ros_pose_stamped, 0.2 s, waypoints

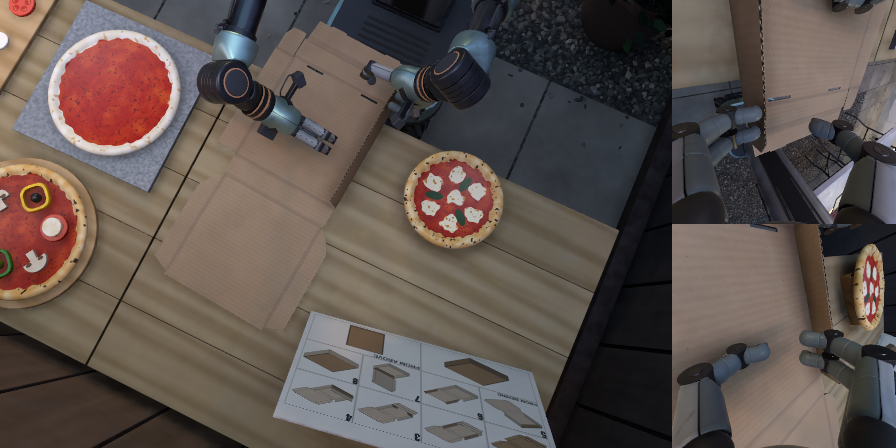R 566 35 28, -12 68 -73, 24 73 64, 28, tips 0 -23 129, 12 23 131, -12 23 131. L 437 99 50, -4 -51 -86, -8 -85 52, 48, tips 0 34 131, 12 -30 132, -12 -32 132. Base. Camera 852 206 1086, -14 -7 -99, -44 90 0
right_pose: {position: {x: 0.5657, y: 0.0349, z: 0.0281}, orientation: {x: -0.093, y: -0.924, z: -0.355, w: 0.102}}
right_gripper: {position: 0.0284}
right_thumb: {thumb_x: 0.0000, thumb_y: -0.0226, thumb_z: 0.1285}
right_index: {index_x: 0.0115, index_y: 0.0228, index_z: 0.1310}
right_middle: {middle_x: -0.0115, middle_y: 0.0231, middle_z: 0.1306}
left_pose: {position: {x: 0.4370, y: 0.0992, z: 0.0503}, orientation: {x: 0.963, y: -0.042, z: -0.011, w: 0.267}}
left_gripper: {position: 0.0476}
left_thumb: {thumb_x: 0.0000, thumb_y: 0.0339, thumb_z: 0.1310}
left_index: {index_x: 0.0115, index_y: -0.0295, index_z: 0.1321}
left_middle: {middle_x: -0.0115, middle_y: -0.0321, middle_z: 0.1320}
base: {forward: 0.0000, left: 0.0000, turn_left: 0.000}

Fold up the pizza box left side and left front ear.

right_pose: {position: {x: 0.5632, y: 0.0351, z: 0.0155}, orientation: {x: -0.090, y: -0.919, z: -0.369, w: 0.105}}
right_gripper: {position: 0.0375}
right_thumb: {thumb_x: 0.0000, thumb_y: -0.0322, thumb_z: 0.1326}
right_index: {index_x: 0.0115, index_y: 0.0227, index_z: 0.1311}
right_middle: {middle_x: -0.0115, middle_y: 0.0229, middle_z: 0.1302}
left_pose: {position: {x: 0.4395, y: 0.1118, z: 0.0451}, orientation: {x: 0.969, y: -0.044, z: -0.012, w: 0.244}}
left_gripper: {position: 0.0477}
left_thumb: {thumb_x: 0.0000, thumb_y: 0.0338, thumb_z: 0.1310}
left_middle: {middle_x: -0.0115, middle_y: -0.0329, middle_z: 0.1320}
base: {forward: 0.0001, left: 0.0001, turn_left: 0.000}
